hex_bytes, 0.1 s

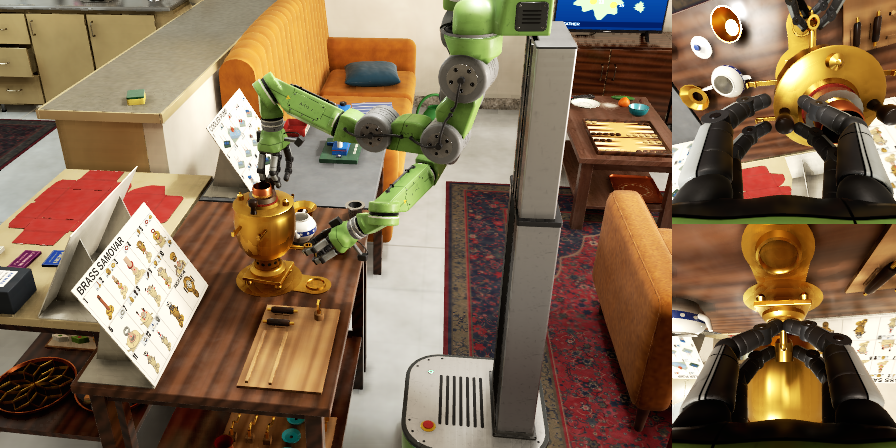R -83 998 1622, -76 61 24, -30 0 -95, 0, tips 18 -7 145, 18 6 144, -18 16 147, -18 -17 147. L -180 818 1722, 0 100 -1, -41 0 -91, 28, tips 18 22 146, 18 -22 146, -18 -23 147, -18 20 146. Base. Camera 1111, -1 49 87, 100 2 0

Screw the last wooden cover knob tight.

800800800800800800FFF800800800800800800800800800800800800800800800800800800C408008008008008008008008008008008167FB800800800
